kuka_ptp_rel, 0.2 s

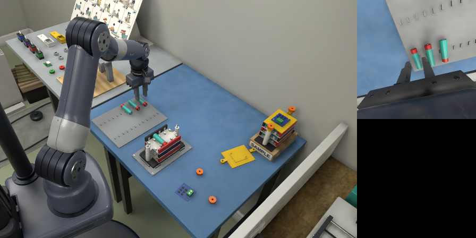R joints -39 42 77 0 60 116, 448 319 43, 0 0 -100, -97 -23 0, 31. Torso joints 520. Base. Camera 72 -612 878, 38 61 -70, 87 -49 4

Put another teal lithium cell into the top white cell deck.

PTP_REL {A1 -0.01, A2 1.12, A3 0.59, A4 0.00, A5 -1.72, A6 0.01}
